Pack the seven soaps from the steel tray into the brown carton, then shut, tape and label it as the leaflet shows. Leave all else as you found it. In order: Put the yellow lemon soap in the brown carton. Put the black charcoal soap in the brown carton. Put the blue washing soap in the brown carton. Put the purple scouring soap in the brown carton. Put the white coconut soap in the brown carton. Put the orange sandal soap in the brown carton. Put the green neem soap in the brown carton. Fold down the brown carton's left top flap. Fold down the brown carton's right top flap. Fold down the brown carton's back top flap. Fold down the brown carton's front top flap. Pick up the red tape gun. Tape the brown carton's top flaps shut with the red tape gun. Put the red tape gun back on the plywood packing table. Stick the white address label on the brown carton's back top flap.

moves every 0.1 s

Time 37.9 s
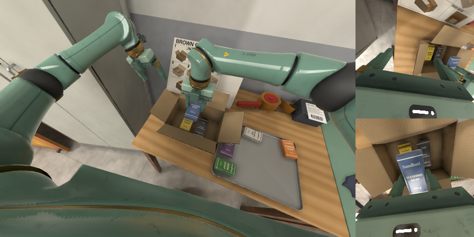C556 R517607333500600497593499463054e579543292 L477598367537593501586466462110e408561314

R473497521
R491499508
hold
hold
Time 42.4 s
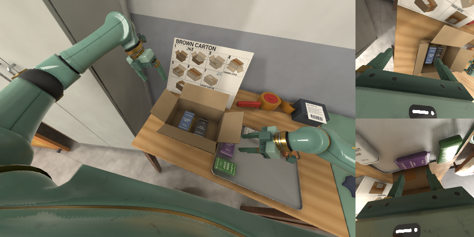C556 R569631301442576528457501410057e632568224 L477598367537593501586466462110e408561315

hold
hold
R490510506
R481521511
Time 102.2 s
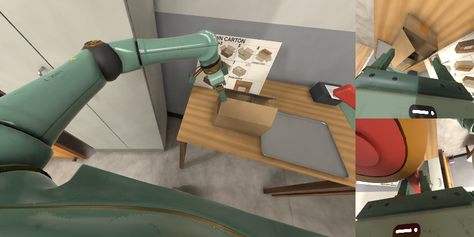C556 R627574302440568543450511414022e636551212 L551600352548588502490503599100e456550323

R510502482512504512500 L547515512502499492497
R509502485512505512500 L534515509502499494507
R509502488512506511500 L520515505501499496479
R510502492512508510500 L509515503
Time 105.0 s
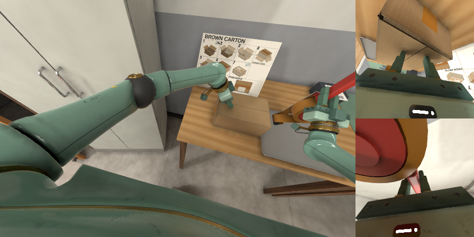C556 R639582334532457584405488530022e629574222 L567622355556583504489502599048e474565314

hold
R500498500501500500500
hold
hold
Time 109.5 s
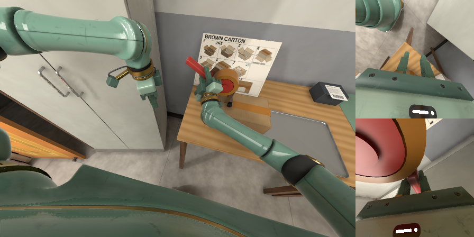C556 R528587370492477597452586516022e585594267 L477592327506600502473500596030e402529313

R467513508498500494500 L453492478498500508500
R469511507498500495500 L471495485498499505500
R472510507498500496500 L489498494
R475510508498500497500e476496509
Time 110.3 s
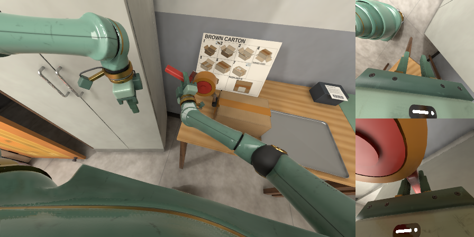C556 R509598376489483598464592512022e567594273 L464590321499600499473500596030e393528307

R508514498500500498500
R506515498
R503515498
R507505498501500502500
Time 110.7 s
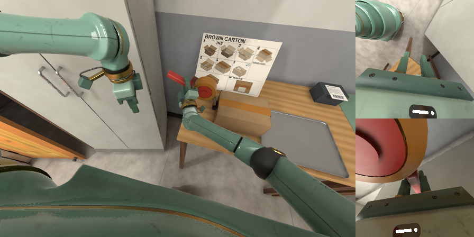C556 R510605375489483598463592512022e567595271 L464590321499600499473500596030e393528307

R512492497502500506500
R514485496502500507500
R514485495502500507500
R514486495503500508500
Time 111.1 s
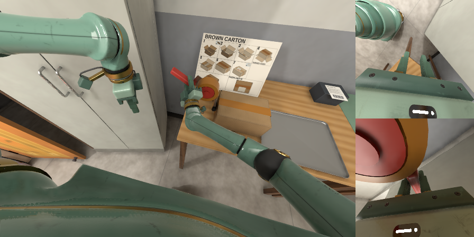C556 R514600374491478597452586515022e570596270 L464590321499600499473500596030e393528307

R515486495503501508500
R514484495503501507500e512498499
R515484496502500507500
R515485495502500507500
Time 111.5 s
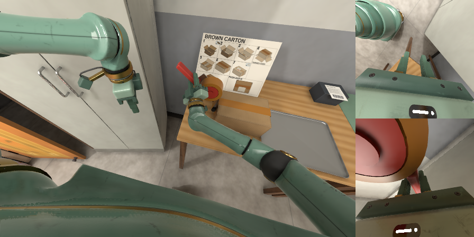C556 R520594372495472596439577519022e574596269 L464590321499600499473500596030e393528307

R515486494503500507500
R515488494503500507500
R517488494503501508500
R517489495503501508500
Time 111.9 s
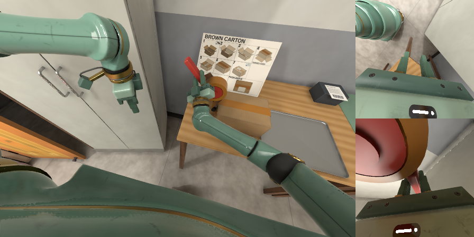C556 R526589370500467594428566523022e578596267 L464590321499600499473500596030e393528307

R516490495502500508500
R517490495502500507500
R516490495503500507500
R511493497
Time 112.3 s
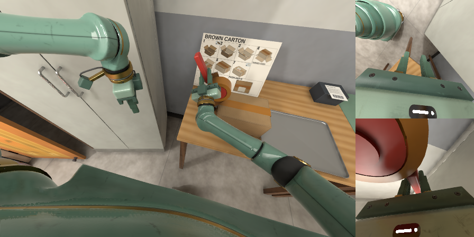C556 R532585368505464593419553525022e581597265 L464590321499600499473500596030e393528307

hold
hold
hold
R489492503499500495500
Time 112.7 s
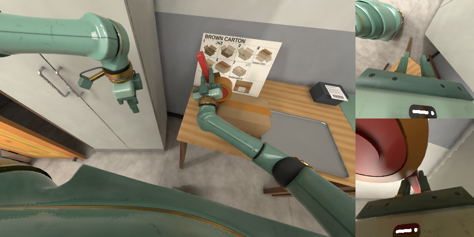C556 R533585368506463593419552526022e581597265 L464590321499600499473500596030e393528307

R479484507499500494500
R477470507499500495500e489490514
R483459503499499497500e497488514
R495454495501497498500e511489507
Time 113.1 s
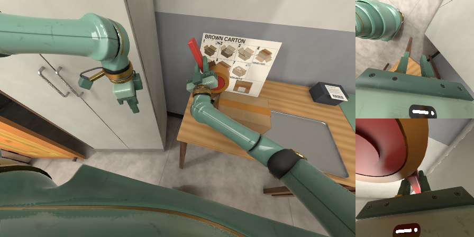C556 R526574370504464593422557525022e578594270 L464590321499600499473500596030e393528307

R508458486503494500500e525491499
R519465477505489502500
R525473470507485504500
R528478466508483505500
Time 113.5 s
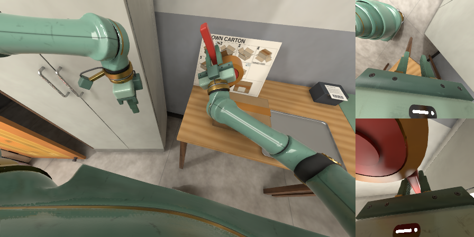C556 R533558360490458590415551514022e592590266 L464590321499600499473500596030e393528307

R529480464508483506500
R530480464508483506500
R531480464509484505500
R532481463509484505500e541478466
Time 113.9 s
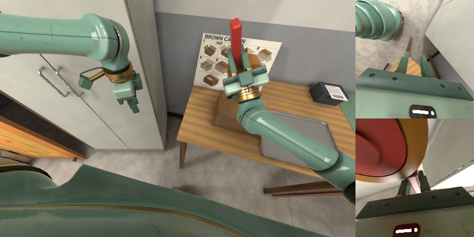C556 R545550345474446580410543499022e612585253 L464590321499600499473501596030e393528307

R532482461508483505500e538474465
R532483461508483505500e534472465
R532485462509483505500e528472467
R532490466509483506500e522474472
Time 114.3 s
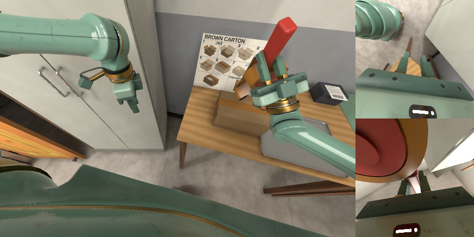C556 R558544329461436566409536481022e626574238 L464590321499600499473500596030e393528307

R533496469507483505500e518476474
R535503474500487499500e518471468
R538509478492492493500e518462461
R539513482488494489500
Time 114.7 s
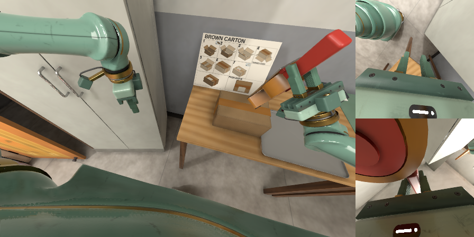C556 R573547318449441562414536464022e634560224 L464590321499600499473500596030e393528307

R540517485487494488500
R540521488487495488500
R541524489486495487500
R542526487486495487500
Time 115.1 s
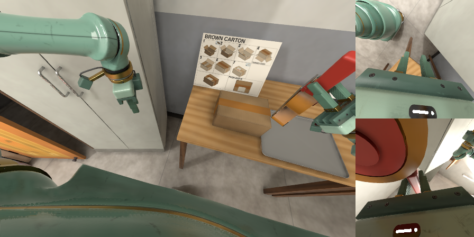C556 R588555313437460567423541451022e636548210 L464590321499600499473500596030e393528307

R543527486486495487500 L501500499500501500540
R542524491486495488500 L508501501500506496540
R540519498486495488500 L517502503500511491540
R530512502486496488500 L521502503500514488534
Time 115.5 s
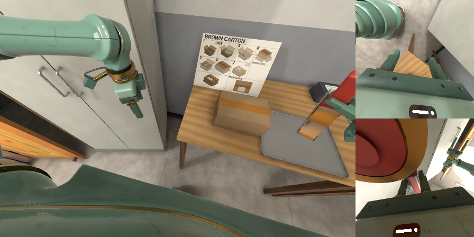C556 R605565309427486567434541437022e636544205 L467590322505600499481502598075e393530308

R521507502485497487500 L522502501500514488500
R513503502485498487500 L521502500501514488500
R508502501486499487500 L522502500501514488500
R505502501486499487500 L522501501500514488500
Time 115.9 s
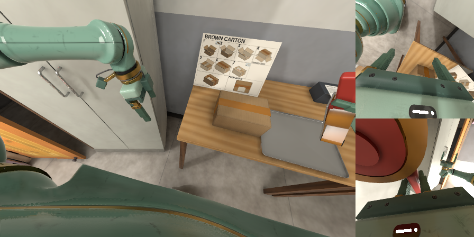C556 R611568310425517564444536425022e636542205 L479591323523597496504503600100e394535309

R505502502486500487500 L522501500500514488500
R506502502486500487500 L522501499500513488500
R506502501486499487500 L520501499500512489500
R507501501485499487500 L512500499500508492500
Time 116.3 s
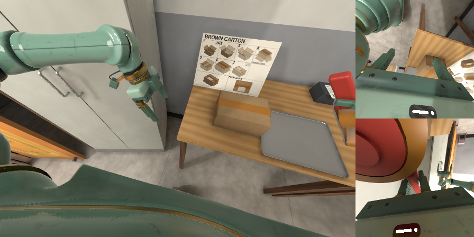C556 R614569311430543557450528418022e636542208 L488592322536593490523502597100e395540310

R508501502485499486500
R507500502486499486500
R506500502486499487500
R506499502486499487500
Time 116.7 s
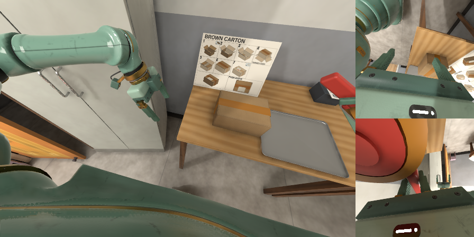C556 R618570311440566545455518413022e637542215 L488592322538592489524501597100e395541310

R506498502485499487500 L500500500
R506497502485499487500
R506497502485499487500e497491527
R506497502485498487500e496486529
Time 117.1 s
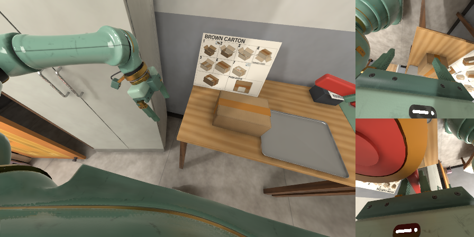C556 R621569312453584528457506410022e636540226 L488592322538592489524501597100e395541310

R505497501486498488500
R502497500491499492500
hold
hold
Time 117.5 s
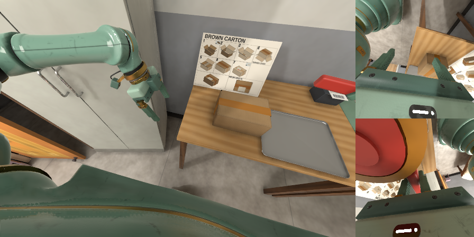C556 R622568312460590519458501409022e635536233 L488591322538592489524501597100e395540310

R500499499
hold
hold
B502495504
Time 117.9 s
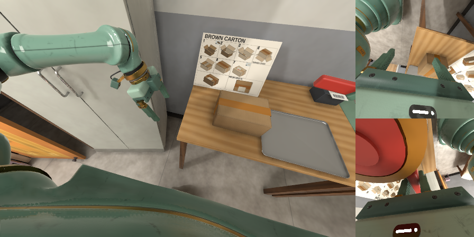C556 R622568313460590519458500409022e635536233 L488591322538592489524501597100e395540310

B504486512
B507475521
B511465529
B515457537
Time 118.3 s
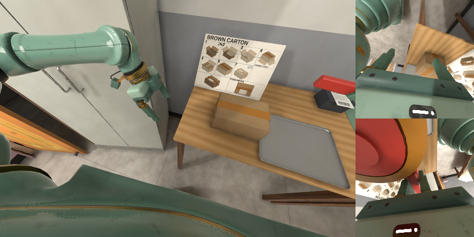C556 R622568313460590519458501409022e633536231 L488591322538592489524501597100e394541312

B517450544
R500499500499500498500 B519444548
R500499499 B521438553
B523435555
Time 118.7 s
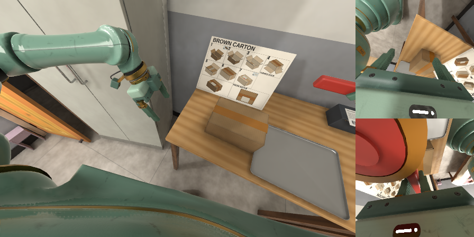C556 R622568313461590518458500409022e632536231 L488591322538592489524501597100e394541312

B523434556
B523435555
B522438554
B520442550
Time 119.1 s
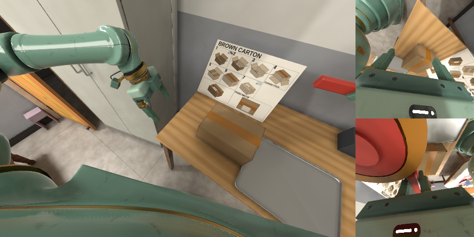C556 R622569313460590518458500409022e632536231 L488591322538592489524501597100e393541312

B517447545
B515455538
B512463531
B509472523
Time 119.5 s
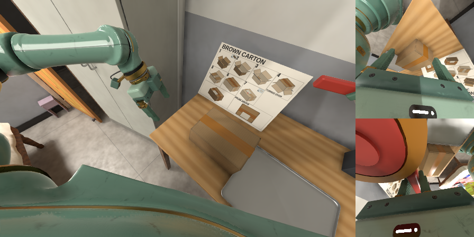C556 R622569313460590518458500409022e635536233 L488591322538592489524501597100e395540310

B505483514
hold
hold
hold
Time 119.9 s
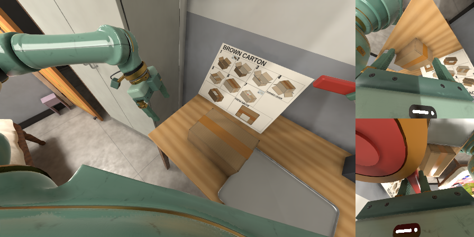C556 R622568313460590518458500409022e635536233 L488591322538592489524501597100e395541310

hold
hold
hold
hold
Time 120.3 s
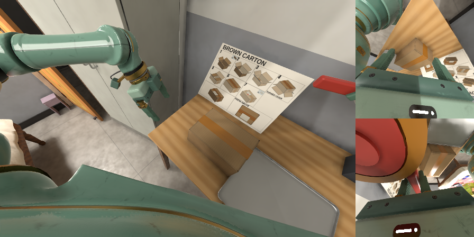C556 R622568312460590518458500409022e635536233 L488591322538592489524501597100e395541310

hold
hold
R501502499
R504519498500499499500
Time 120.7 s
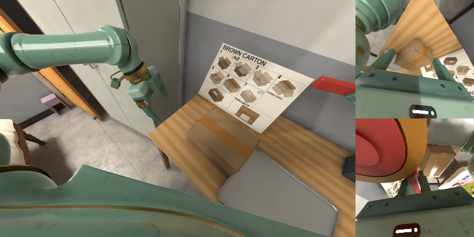C556 R622570312460590518459500409022e635536233 L488591322538592489524501597100e395541310

R509538497500498499500
R513550498500498499500
R514550498500498498500
R515550498500498498500
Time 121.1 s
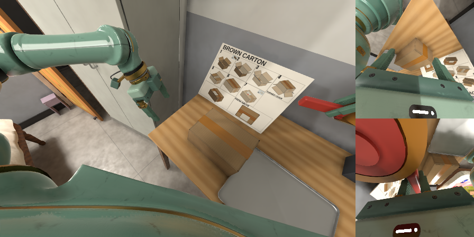C556 R627591312459590517462500407022e635543232 L488591322538592489524501597100e395541310

R515549498500498498500
R515550498500498498500
R514550499
R511549498500499498500
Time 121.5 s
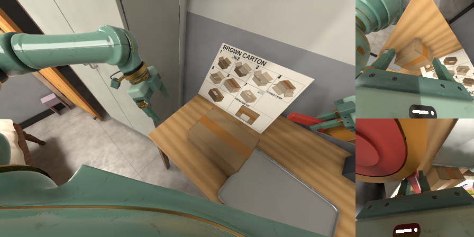C556 R633612311459590515465500406022e634550234 L488591322538592489524501597100e395540310

R508549498500499498500
R505551498
R503551499
R502547499
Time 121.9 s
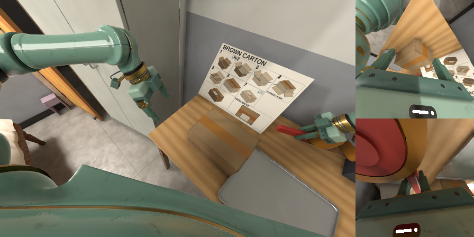C556 R634634311458590515466500406022e631559239 L488591322538592489524501597100e395540310

R502539499
R502529499
R502520500501500499530
R502510500
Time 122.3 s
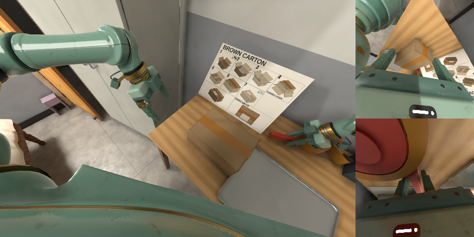C556 R635646311458589516466501406049e628566244 L488591322538592489524501597100e395541310

hold
hold
hold
hold
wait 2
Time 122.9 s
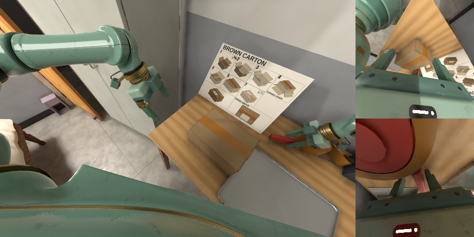C556 R636646311459590516466501406052e627566244 L488591322538592489524501597100e395541310

hold
R501499500
hold
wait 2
R506477496
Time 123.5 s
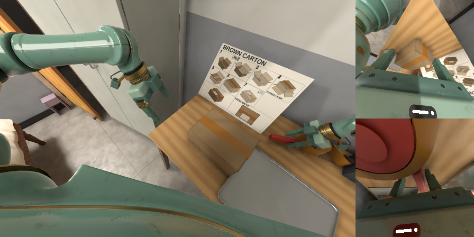C556 R636646311459590516466501406052e627566244 L488591322538592489524501597100e395541310

R512457493501500500478
R515454490508499500500
R513463489517498500500
R511473488526497500500
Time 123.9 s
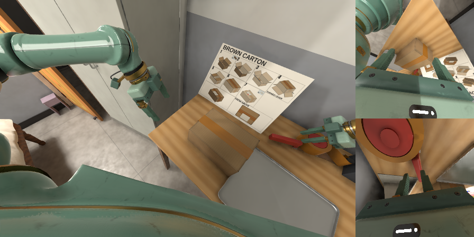C556 R641630308459588526467512406030e634558231 L488591322538592489524501597100e395541310

R508478489532496501500
R508480489535496501500
R509480488535497501500
R512481488535497501500
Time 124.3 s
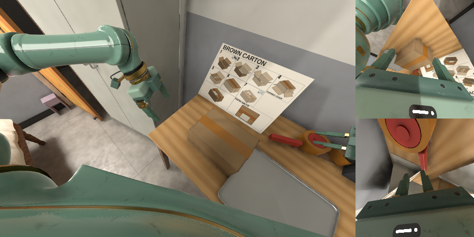C556 R644621303457567561472554421030e636553212 L488591322538592489524501597100e395541310

R517482488534498499500
R524486490529505494500
R530489491522513490500
R534493491515520486500
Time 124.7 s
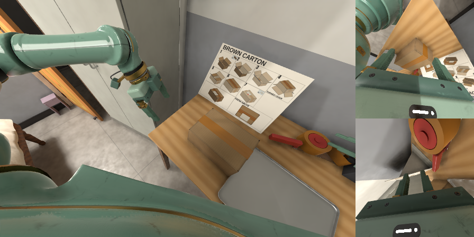C556 R654615299465540585475583451030e635551205 L488591322538592489524501597100e395541310

R536495491510524484500
R539497490507526483500
R542499489507528483500
R545500488507529482500
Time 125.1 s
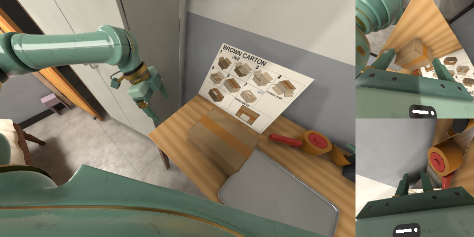C556 R668613296501533594481593468030e636544201 L488591322538592489524501597100e395541310

R546501488507529482500
R534501490505521487500
R515501495502511494500
hold
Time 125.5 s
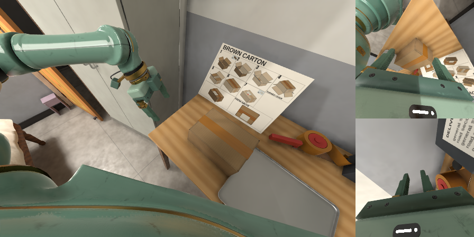C556 R684613292539521590492598481030e635547202 L488591322538592489524501597100e395541310

R500499500
hold
B501503494
B503510480
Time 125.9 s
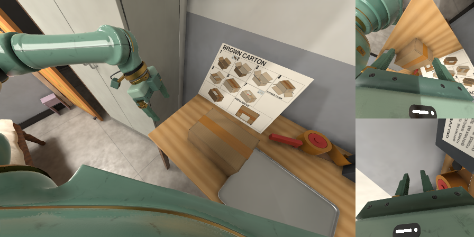C556 R684613292540521589492598481030e635547202 L488591322538592489524501597100e395541310

B505519463
B507527449
B509532438
B510534433
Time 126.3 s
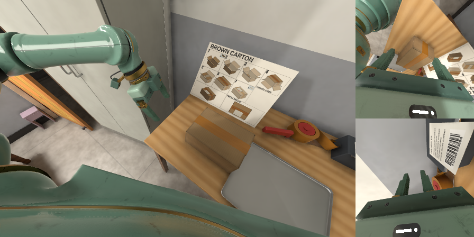C556 R684613292540521589492598481030e633547199 L488591322538592489524501597100e396541314

B510534434
B510531439
B508525451
B505517466
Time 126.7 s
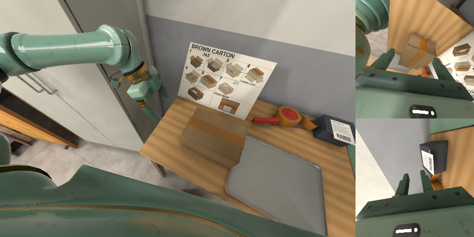C556 R684613292540521589492598481030e636547201 L489591322538592489524501597100e396541310

B502508484
hold
hold
hold
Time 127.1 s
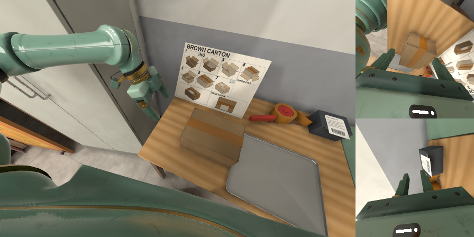C556 R684613292540521589492598481030e635547202 L488591322538592489524501597100e395541310

hold
R497515509
R495530519
R495536525500501500500
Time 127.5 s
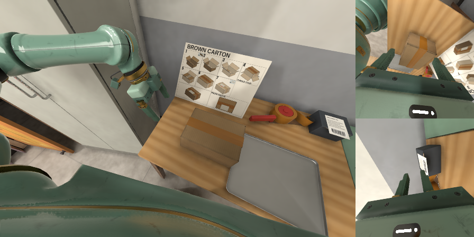C556 R683619296540521590492598481030e635555204 L488591322538592489524501597100e395541310

R498531527
R503523528
R509514528
R510508525
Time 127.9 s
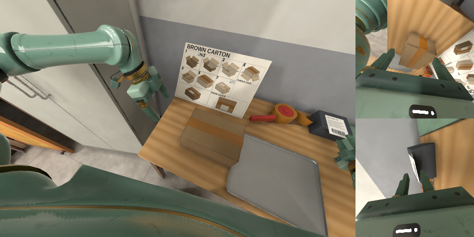C556 R684629308540520589493598481030e631570213 L488591322538592489524501597100e395540310

R508503519
R505500510
R502500503
hold
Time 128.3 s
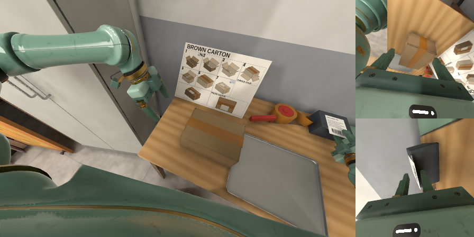C556 R687630313540520589492598481030e630573218 L488591322538592489524501597100e395540310

R500500499500500500470
hold
hold
R500501499499500500500
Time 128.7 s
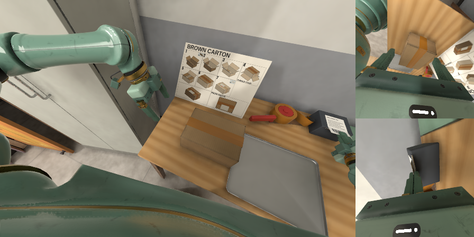C556 R687630313540520589493598481000e630573218 L488591322538592489524501597100e395541310

hold
hold
R497494494
R492485489499499500500
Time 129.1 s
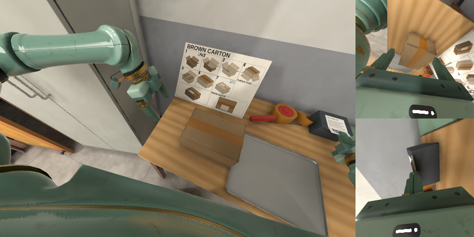C556 R687630313540520589493598481000e630572217 L488591322538592489524501597100e395541310

R478473483498491501500
R464465482496482501500
R453467485495477501500
R446472489496476502500
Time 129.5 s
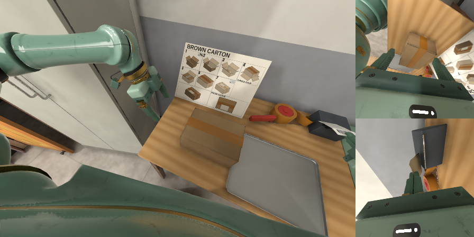C556 R673617306522526594496597475000e635555206 L488591322538592489524501597100e395541310

R442477493496477502500
R441481494497477501500
R440482493497477501500
R440482491497477501500
